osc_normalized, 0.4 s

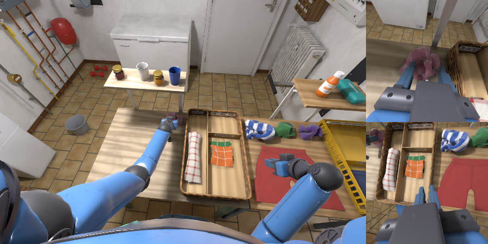R 388 -327 285, 50 18 -85, 27 -96 -5, 13. L 712 136 77, 76 -6 -64, -7 -100 0, 60. Base. Head 6 54. Camera 103 7 918, 58 6 -81, 10 -99 0

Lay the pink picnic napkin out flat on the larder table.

[0.000, 0.000, 0.000, 0.000, 0.000, 0.000, 0.72, 0.107, -0.002, -0.082, 0.000, 0.000, 0.000, -0.27, 0.000, 0.000, 0.000, 0.000, 0.000]
